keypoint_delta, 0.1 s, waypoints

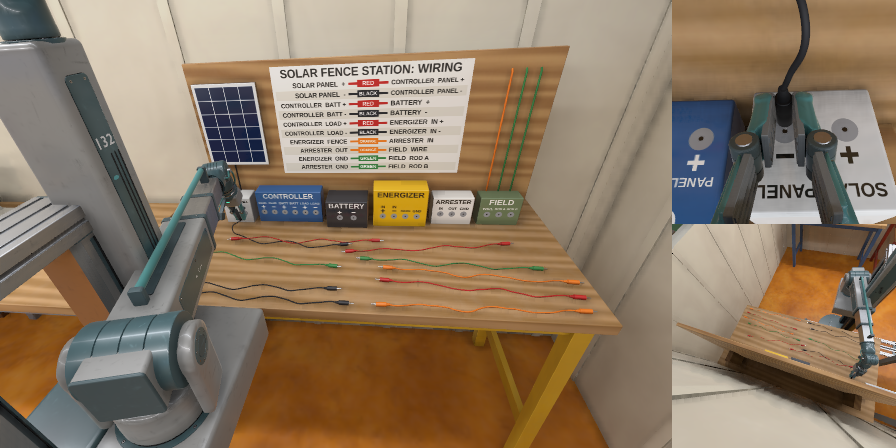R -390 614 1034, 5 93 37, -99 0 11, 11. Base. Camera 673, -3 54 84, 100 5 0

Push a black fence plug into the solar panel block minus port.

R501500508487500501509500498
